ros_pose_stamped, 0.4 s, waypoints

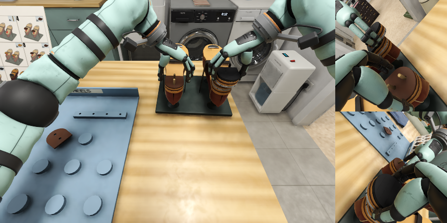R 600 -163 164, 1 1 -100, 5 100 1, 54, tips 13 6 104, 18 73 105, 3 73 105. L 627 -22 140, 0 0 -100, 5 100 0, 70, tips 13 2 105, 18 -81 105, 4 -81 105. Base. Head 0 29. Camera 257 -1 399, 67 0 -74, 0 -100 0
right_pose: {position: {x: 0.6000, y: -0.1629, z: 0.1644}, orientation: {x: 0.026, y: 1.000, z: 0.004, w: 0.003}}
right_gripper: {position: 0.0542}
right_thumb: {thumb_x: 0.0129, thumb_y: 0.0059, thumb_z: 0.1045}
right_index: {index_x: 0.0175, index_y: 0.0727, index_z: 0.1052}
right_middle: {middle_x: 0.0032, middle_y: 0.0728, middle_z: 0.1051}
left_pose: {position: {x: 0.6270, y: -0.0215, z: 0.1402}, orientation: {x: 0.026, y: 1.000, z: -0.002, w: 0.000}}
left_gripper: {position: 0.0701}
left_thumb: {thumb_x: 0.0132, thumb_y: 0.0020, thumb_z: 0.1047}
left_index: {index_x: 0.0179, index_y: -0.0805, index_z: 0.1055}
left_middle: {middle_x: 0.0035, middle_y: -0.0808, middle_z: 0.1054}
base: {forward: 0.0000, left: 0.0000, turn_left: 0.000}
head: {pan: -0.001, tilt: 0.499}

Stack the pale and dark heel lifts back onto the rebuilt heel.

right_pose: {position: {x: 0.6001, y: -0.1606, z: 0.1767}, orientation: {x: 0.026, y: 1.000, z: 0.004, w: 0.003}}
right_gripper: {position: 0.0398}
right_thumb: {thumb_x: 0.0130, thumb_y: 0.0114, thumb_z: 0.1045}
right_index: {index_x: 0.0175, index_y: 0.0689, index_z: 0.1052}
right_middle: {middle_x: 0.0032, middle_y: 0.0718, middle_z: 0.1045}
left_pose: {position: {x: 0.6264, y: -0.0185, z: 0.2016}, orientation: {x: 0.002, y: 1.000, z: -0.001, w: 0.004}}
left_thumb: {thumb_x: 0.0133, thumb_y: 0.0016, thumb_z: 0.1047}
left_index: {index_x: 0.0178, index_y: -0.0807, index_z: 0.1055}
left_middle: {middle_x: 0.0036, middle_y: -0.0807, middle_z: 0.1054}
base: {forward: 0.0001, left: -0.0001, turn_left: 0.000}
